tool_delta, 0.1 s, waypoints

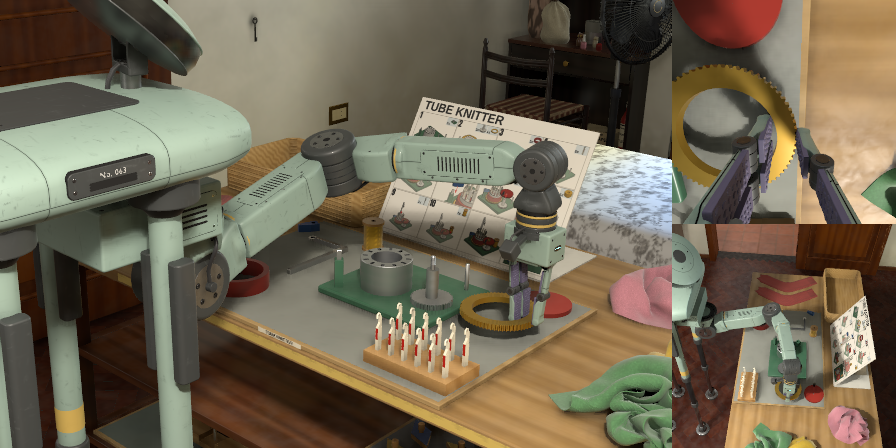R 322 702 1512, 0 100 0, 73 0 -68, 22. Base. Camera 763, 0 34 94, 100 -1 0

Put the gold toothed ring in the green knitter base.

R488443410501500500478 B501500500
